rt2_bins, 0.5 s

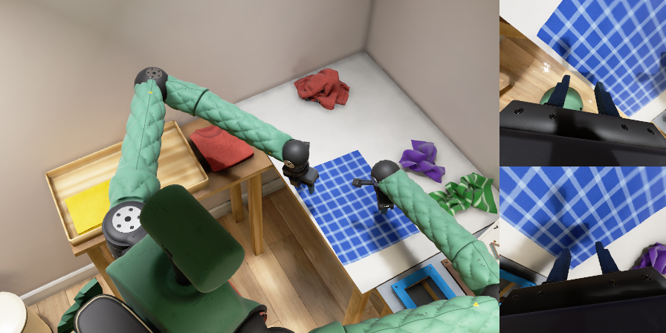R 772 -110 101, 17 -3 -99, 73 68 10, 45. L 655 126 97, 16 -11 -98, 16 -98 14, 45. Base. Camera -155 -438 1620, 40 41 -82, 68 -74 -4

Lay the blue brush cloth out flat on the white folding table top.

0 169 142 119 129 145 170 144 123 101 122 143 143 69 144 128 128 128
